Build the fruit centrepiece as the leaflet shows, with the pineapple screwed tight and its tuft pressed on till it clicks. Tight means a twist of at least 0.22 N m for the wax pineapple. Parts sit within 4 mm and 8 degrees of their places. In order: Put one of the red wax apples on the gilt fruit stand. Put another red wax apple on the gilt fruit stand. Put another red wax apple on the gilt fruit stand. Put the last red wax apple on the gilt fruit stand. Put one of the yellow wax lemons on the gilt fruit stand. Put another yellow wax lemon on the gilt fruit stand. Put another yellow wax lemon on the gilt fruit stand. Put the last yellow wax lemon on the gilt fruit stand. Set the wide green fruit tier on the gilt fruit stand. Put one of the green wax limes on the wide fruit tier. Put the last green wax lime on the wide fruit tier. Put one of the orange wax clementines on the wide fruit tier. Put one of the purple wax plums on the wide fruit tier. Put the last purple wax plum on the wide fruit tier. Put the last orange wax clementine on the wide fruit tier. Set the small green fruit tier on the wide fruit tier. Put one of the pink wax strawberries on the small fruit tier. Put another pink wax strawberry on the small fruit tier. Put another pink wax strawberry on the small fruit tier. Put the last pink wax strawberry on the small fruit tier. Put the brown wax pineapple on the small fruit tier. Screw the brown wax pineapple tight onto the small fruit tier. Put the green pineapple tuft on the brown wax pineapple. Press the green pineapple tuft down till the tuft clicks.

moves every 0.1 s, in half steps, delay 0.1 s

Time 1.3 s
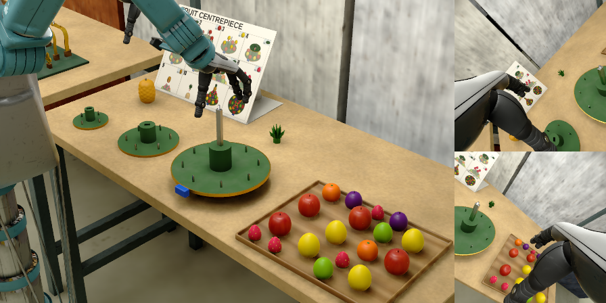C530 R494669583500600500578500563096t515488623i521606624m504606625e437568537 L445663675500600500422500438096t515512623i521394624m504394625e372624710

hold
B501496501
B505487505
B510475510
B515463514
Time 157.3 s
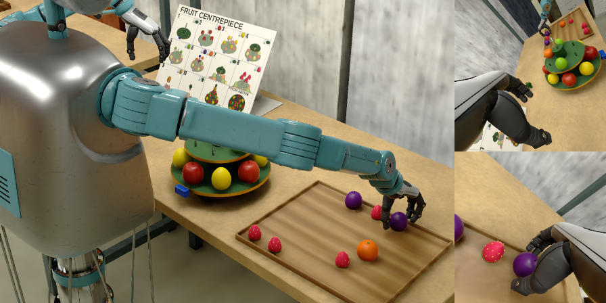C530 R600753592500600500588500548056t515511625i521582625m504582625e530670540 L441690702501600500402501520070t515496625i521411625m504410626e353669698

Rt500505500i500495500m500495500
Rt500504500i500495500m500495500
Rt500504500i500495500m500495500
Rt500504500i500495500m500495500
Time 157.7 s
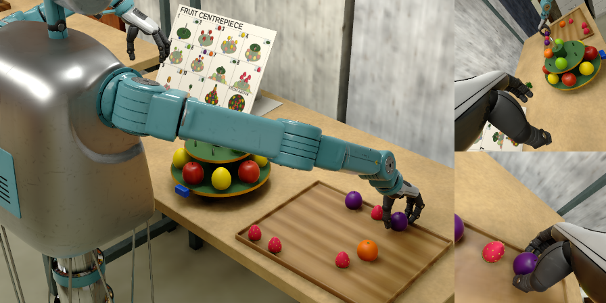C530 R599753592500600499588500548044t516517625i521576626m504576625e530670540 L441690702501600500402501520070t515496625i521411625m504410626e353669698

Rt500504500i500495500m500495500
Rt499500500i500494500m500495500
Rt500507499i500496499m500498499
Rt501515497i499492498m501497498
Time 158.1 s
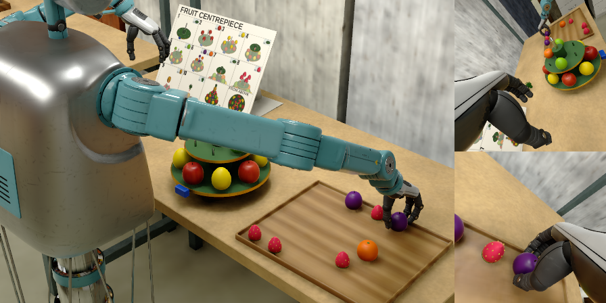C530 R600753592500600500588500548040t515517625i521571626m504571626e530670540 L441690702501600500402501520070t515496625i521411625m504410626e353669698

Rt502523495i499490497m501496498
Ri499489497m500495498
Ri499487497m500492498
hold
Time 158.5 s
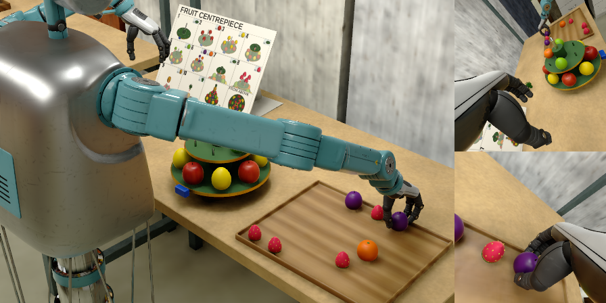C530 R600753592500600499588500548037t516520624i521572625m504572625e530670540 L441690702501600500402501520070t515496625i521411625m504410626e353669698

hold
R500484500
R500466500
R500448498
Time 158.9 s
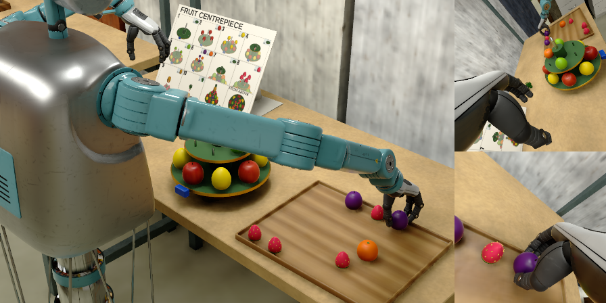C530 R600751592500600499588500548037t516520624i521572625m504572625e530669540 L441690702501600500402501520070t515496625i521411625m504410626e353669698

R498438500
R494426506
R483422515500498500500
R464428529500496500500
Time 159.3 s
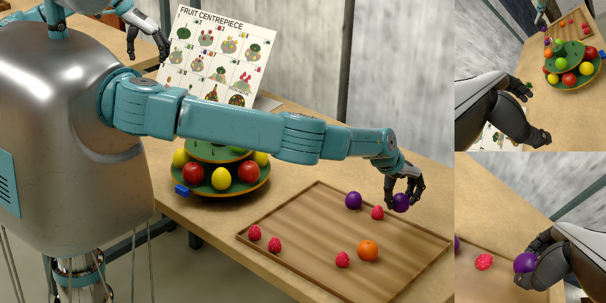C530 R599737593501600500588500548037t516520624i521572625m504572625e531662534 L441690702501600500402501520070t515496625i521411625m504410626e353669698

R449440542
R436456549500496502500e501474492
R430466553500496502500
R426472557500496502500
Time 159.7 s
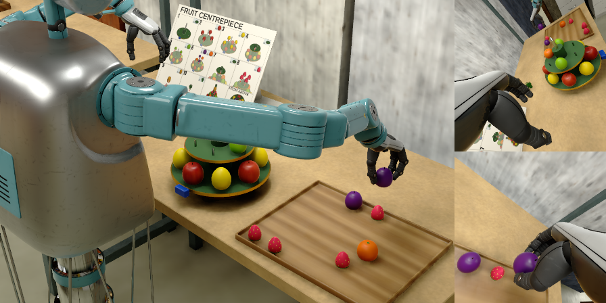C530 R587726602500600500586500551037t516520624i521572625m504572625e531656529 L441690702501600500402501520070t515496625i521411625m504410626e353669698

R427474559500496500500
R427474559500496500500
R428474557500496502500
R428474557500496502500e504488530
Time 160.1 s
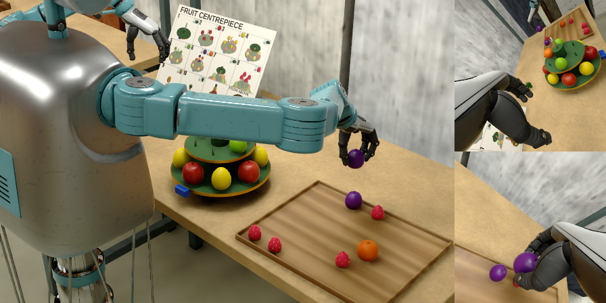C530 R572720614501600500585500553037t516520624i521571625m504572625e531655532 L441690702501600500402501520070t515496625i521411625m504410626e353669698

R430476555500496500500e503486534
R428476557500496500500e503490538
R428476557500496502500e503492544
R430474557500496502500e500490548
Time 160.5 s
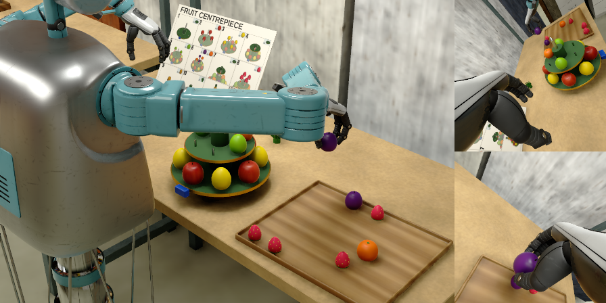C530 R555714628500600500583500555037t516520624i521571625m504572625e532652541 L441690702501600500402501520070t515496625i521411625m504410626e353669698

R430474557500496500500e498490550
R428476555500494500500e498492552
R426478555e496492556
R426482555500496500500e491492562
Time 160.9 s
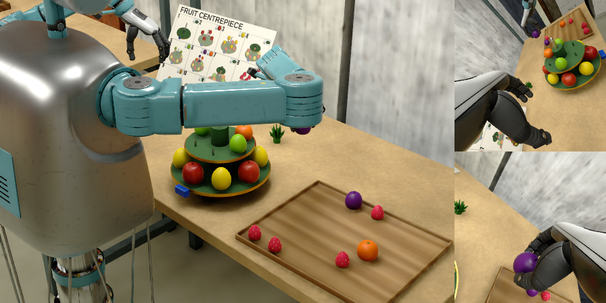C530 R542710638500600500581500558037t516520624i521571625m504572625e532651550 L441691702501600500402501520070t515496625i521411625m504410626e353669698

R426482557500496500500t500520495i500487497
R426488557500496500500
R425492559500496500500
R425496559500496500500e475496570
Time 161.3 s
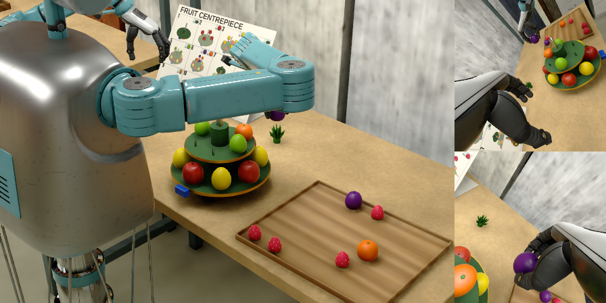C530 R524706652500600500580500560037t515520624i522571625m504572625e529650567 L441690702501600500402501520070t515496625i521411625m504410626e353669698

R424496557500496500500e471496570
R422498550502496500500e467498568
R421502544502496500500
R420508530500496500500
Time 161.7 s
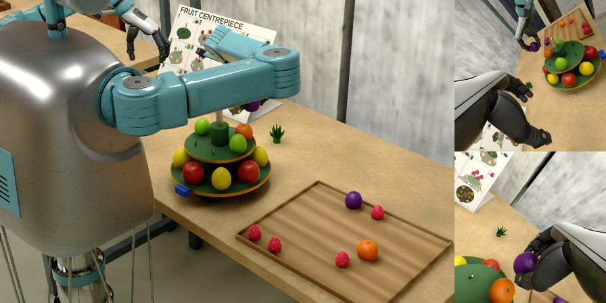C530 R508706663500600500578499563037t515520624i522571625m504572625e522649582 L441690702501600500402501520070t515496625i521411625m504410626e353668698

R423518514
R442534504500498500500
R466546499t502520496
R486546497
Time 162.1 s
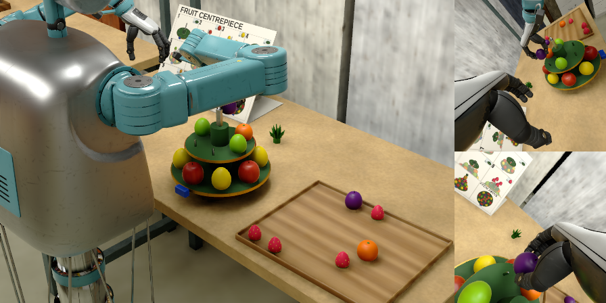C530 R496711665501600500577500564037t515520624i522571625m504572625e518652588 L441690702501600500402501520070t515496625i521411625m504410626e353669698

R496536498e498514502
R500520500
hold
hold
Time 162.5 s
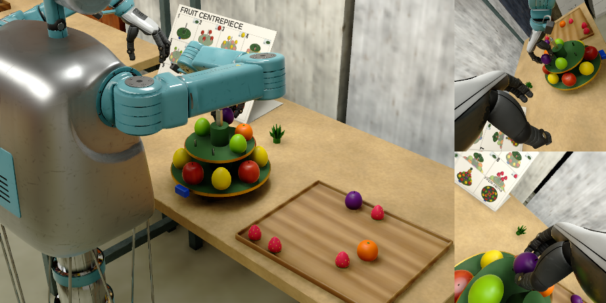C530 R495718665500600500577500564037t515520624i522571625m504572625e517656589 L441690702501600500402501520070t515496625i521411625m504410626e353669698

hold
R500502502
R500504504
R500506502
R500508500t503520496
R500512500
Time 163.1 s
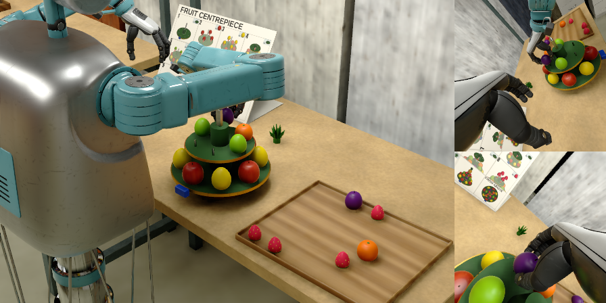C530 R495718665500600500577500564037t515520624i522571625m504572625e517656589 L441690702501600500402501520070t515496625i521411625m504410626e353669698

R500516500
R500518500
R500518500
R500518502
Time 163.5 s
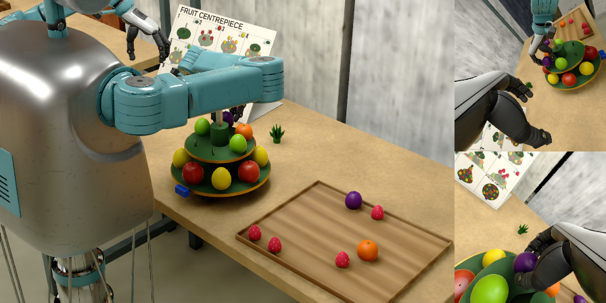C530 R495722665500600500577500564037t516520624i522571625m504572625e516659589 L441690702501600500402501520070t515496625i521411625m504410626e353669698

R500516502
R500510502
R500504500
hold
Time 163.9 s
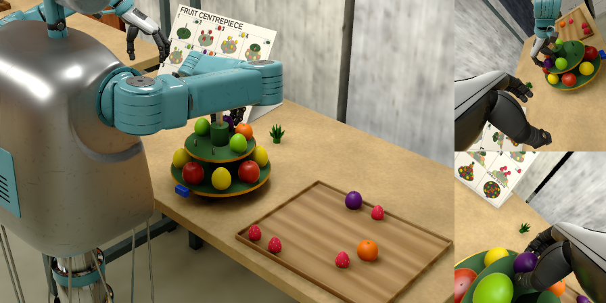C530 R495724666500600500577500564037t516520624i522571625m504572625e516660590 L441690702501600500402501520070t515496625i521411625m504410626e353669698

R500504500
Rt501515497i499490498m500495499
Rt500505499i500497499m500498499
Rt500499500i500501500m500501500
Rt500499500i500501500
Rt500499500i500502500m500502500
Rt500498500i500502500m500503500
Rt500495500i500506500m500507500
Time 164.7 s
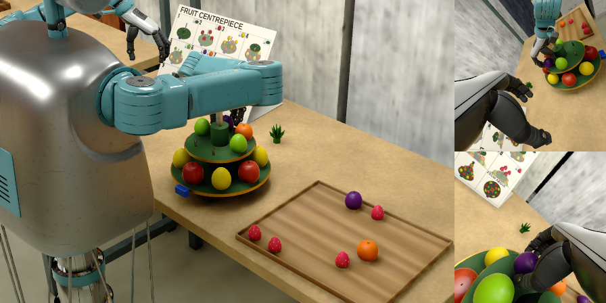C530 R495725666500600500577500564041t516517624i522574625m503574625e516660590 L441690702501600500402501520070t515496625i521411625m504410626e353669698

Rt500492500i500508500m500508500
Rt500495500
R500500500
Rm501501500
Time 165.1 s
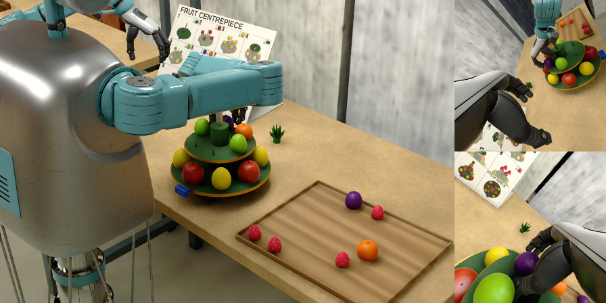C530 R495725666500600500577500564056t515511624i522581625m503582625e516660590 L441690702501600500402501520070t515496625i521411625m504410626e353669698

hold
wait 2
R500480500
R500458500
R504442500e508462497
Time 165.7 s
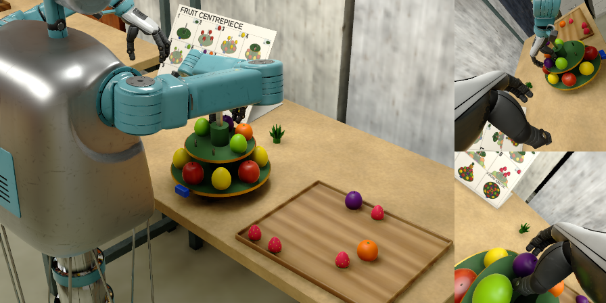C530 R495721666500600500577500564056t515511624i522582625m504582625e516658589 L441690702501600500402501520070t515496625i521411625m504410626e353669698

R510436499
R530438496
R551450492
R570476477
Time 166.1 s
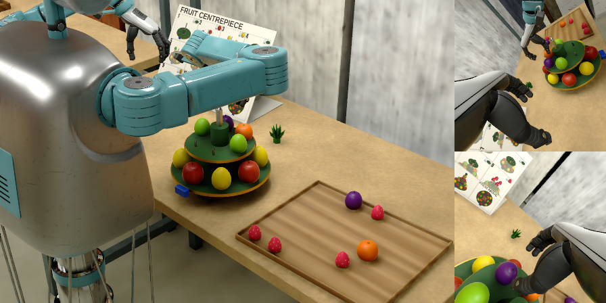C530 R499709665500600500577500564056t515511624i522582625m504582625e518652588 L441690702501600500402501520070t515496625i521411625m504410626e353669698

R581498464
R582512454500496500500e537498429
R578516450500492500500
R576518447500486500500
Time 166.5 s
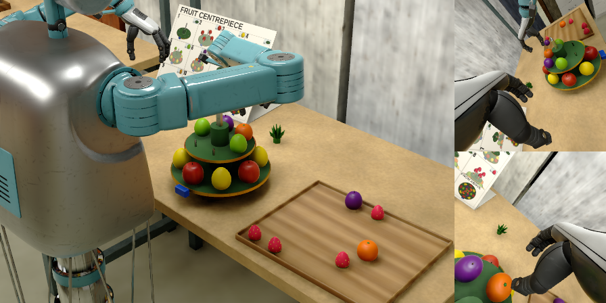C530 R518709656500600500575500566056t515511624i522582625m504582625e527650571 L441690702501600500402501520070t515496625i521411625m504410626e353669698

R574520445500482500500
R574520447500482500500
R574522449500482500500e516502425
R574526449500482500500e511502431
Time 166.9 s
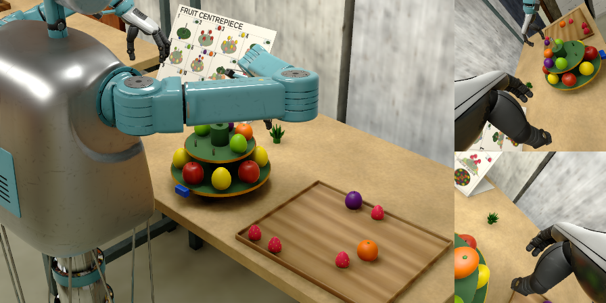C530 R533714644500600500566500575056t515511624i522582625m504582625e532652554 L441690702501600500402501520070t515496625i521411625m504410626e353669698

R576528449500480500500e507504434
R574528447500480500500
R570528447500482500500
R568532449500482500500
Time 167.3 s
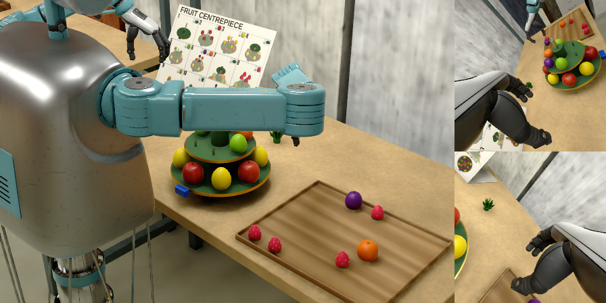C530 R547719634500600500556500583056t515511624i522582625m504582625e532653544 L441690702501600500402501520070t515496625i521411625m504410626e353669698

R570536453500480500500
R572536453500480500500
R572538453500480500500
R570542453500480500500
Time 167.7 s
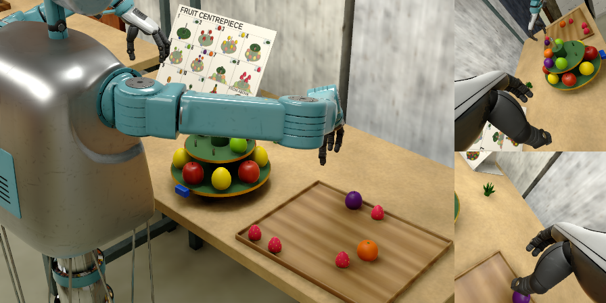C530 R563727623500600500542500591056t515511624i522582625m504582625e532656536 L441690702501600500402501520070t515496625i521411625m504410626e353669698

R563550457500480500500
R551564466500482498500
R536576477500484498500
R519576487
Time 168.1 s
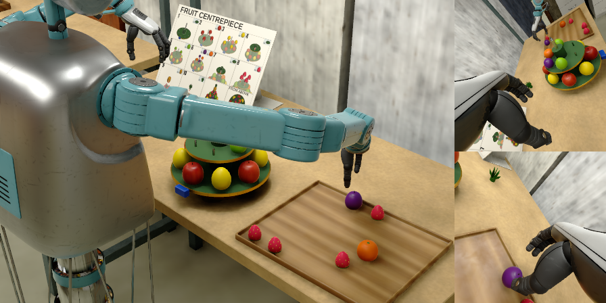C530 R573738616500600500531500595056t515511624i522582625m504582625e531662536 L441690702501600500402501520070t515496625i521411625m504410626e353669698

R506566494e492536527
R502552500e492526523
R500540500
R498526500
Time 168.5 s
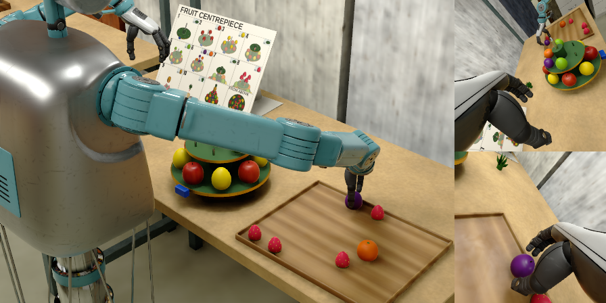C530 R575751615500600500529500596056t515511624i522582625m504582625e529670542 L441690702501600500402501520070t515496625i521411625m504410626e353669698

hold
hold
hold
Rt500506500i499495500m500495500
hold
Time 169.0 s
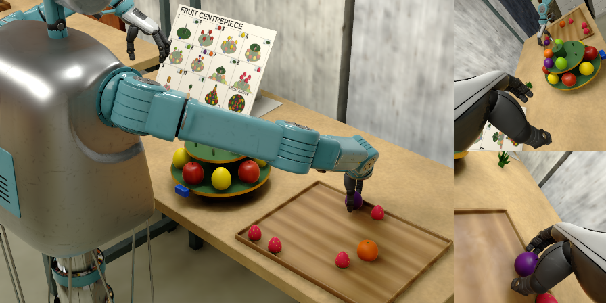C530 R575753615500600500529500596056t515511624i522582625m504582625e529673543 L441690702501600500402501520070t515496625i521411625m504410626e353669698

Ri500495500m500495500
Rt500504500i500495500m500495500
Rt500504500i500495500m500495500
Ri500495500m500495500
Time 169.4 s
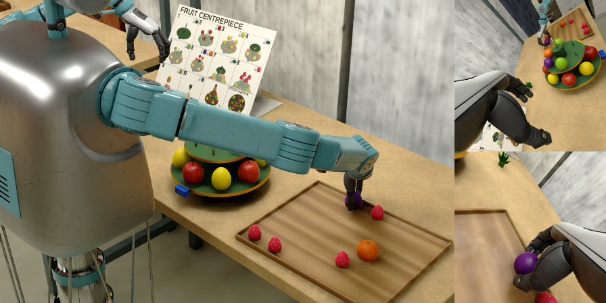C530 R575753615500600500529500596043t516517624i521575625m504575625e529673543 L441690702501600500402501520070t515496625i521411625m504410626e353669698

Rt499504500i500495500m500495500
Rt500501500i500499500m499500500
Rt500509498i500496499m500498499
Rt501516497i500492498m500496499
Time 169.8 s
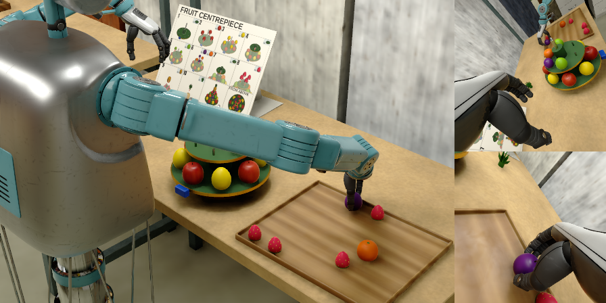C530 R575753615500600500529500596039t515518625i521572625m504573625e529672543 L441690702501600500402501520070t515496625i521411625m504410626e353669698

Rt501521495i500488497m500494498
Rt501519496m500493498
Rt502520496i499487497m500492498
Rt502519496
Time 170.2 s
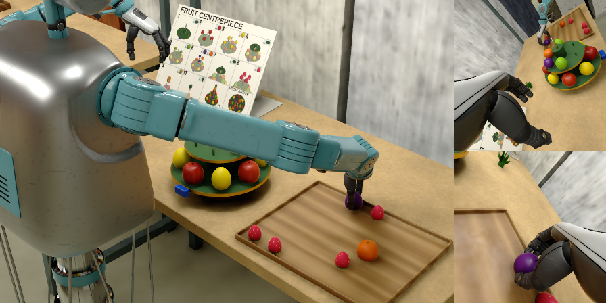C530 R575753614500600500529500596037t515521624i522572625m504573625e529673543 L441690702501600500402501520070t515496625i521411625m504410626e353669698

hold
hold
R502484500
R502466502
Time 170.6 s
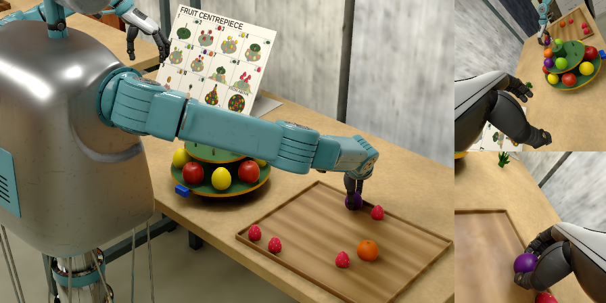C530 R575752615500600500529500596037t516520624i521571625m504572625e529672542 L441690702501600500402501520070t515496625i521411625m504410626e353669698

R502448502
R500438502500498500500
R490426503500488500500
R478418504500478500500
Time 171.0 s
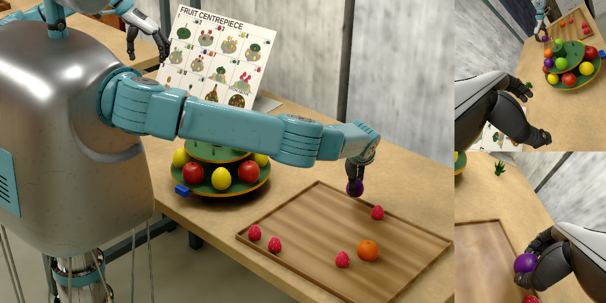C530 R575742615500600500527500596037t516520624i521571625m504572625e530667539 L441690702501600500402501520070t515496625i521411625m504410626e353669698

R458422503500472500500e506460472
R440434504500470502500
R425450505498468502500
R417462508500468502500
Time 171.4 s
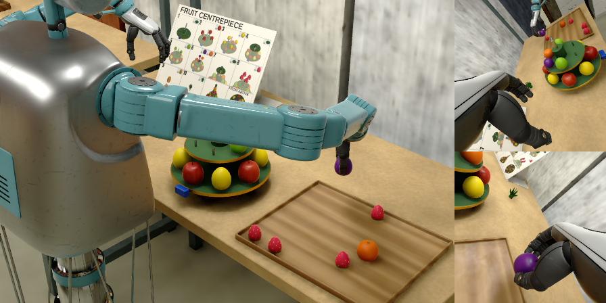C530 R565726616501600500507500600037t516520624i521571625m504572625e531659533 L441690702501600500402501520070t515496625i521411625m504410626e353669698

R413466508500468502500
R411466507500468502500
R413464508500468500500
R413468508500468500500
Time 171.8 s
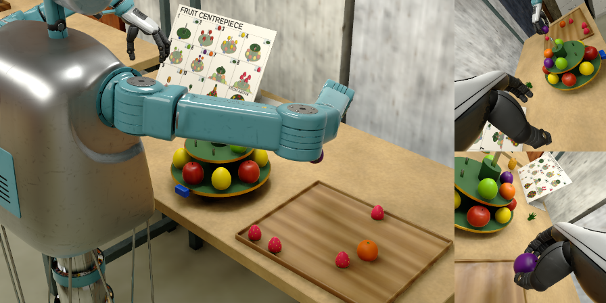C530 R544718618501600500481500598037t516520624i521571625m504572625e530656528 L441690702501600500402501520070t515496625i521411625m504410626e353669698

R411474507500468502500e502486502
R409478507500468502500
R409482509500468502500
R407484511500468502500
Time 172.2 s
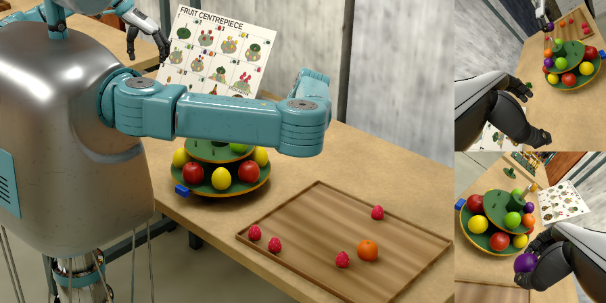C530 R528713619501600500461500592036t516520624i521571625m504572625e531654528 L441690702501600500402501520070t515496625i521411625m504410626e353669698

R407488515500468502500
R408490517500468500500
R408490519500468500500
R408490519500468500500e504494550
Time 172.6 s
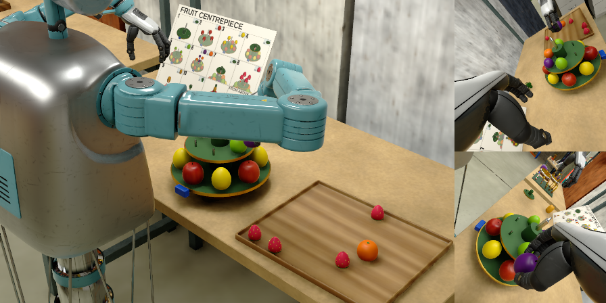C530 R508711623501600500441500581036t516520624i521571625m504572625e532654534 L441690702501600500402501520070t515496625i521411625m504410626e353669698

R414496526500470502500
R423504532500472502500
R441516534
R458526529500494500500
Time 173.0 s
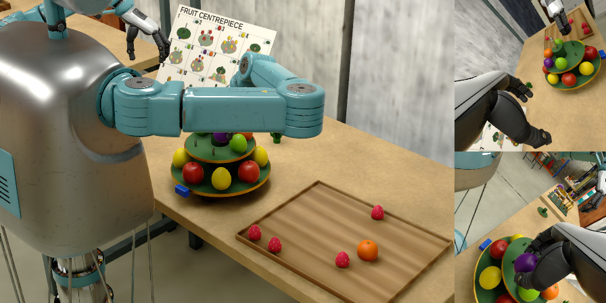C530 R490711630500600500425500566036t516520624i521571625m504572625e532655549 L441690702501600500402501520070t515496625i521411625m504410626e353669698

R477532518
R491532507
R500522500
hold
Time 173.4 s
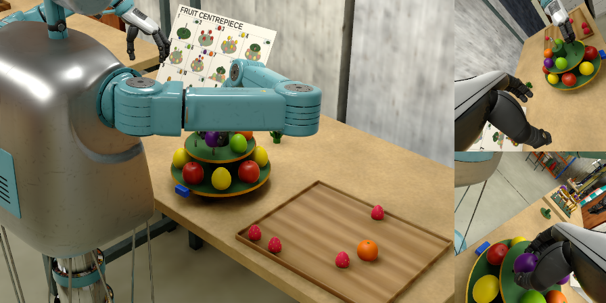C530 R487717632500600500425500566036t516520624i521571625m504572625e531658553 L441690702501600500402501520070t515496625i521411625m504410626e353669698

hold
hold
R498502502
R498504502
R498508502
